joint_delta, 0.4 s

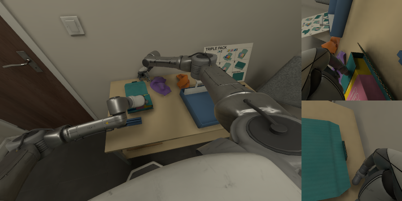R joints 69 43 -76 68 89 -49 -9, 780 -223 20, -12 -12 -99, 70 70 -17, 25, tips 15 22 122, 17 79 124, 7 47 80, -11 43 72. L joints 50 29 -76 117 16 -52 -1, 547 -104 48, 62 -9 -78, 9 99 -4, 71, tips 9 9 133, 16 -110 135, 7 -47 80, -11 -43 71. Torso joints 677. Base. Camera 125 -28 591, 59 -23 -78, -36 -93 0

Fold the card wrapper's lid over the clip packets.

R490516493542477512534500t500500500i500499500m500499500r500500500 L497498497490501498501485t501497500i505512503m500500500r500500500 B500500500
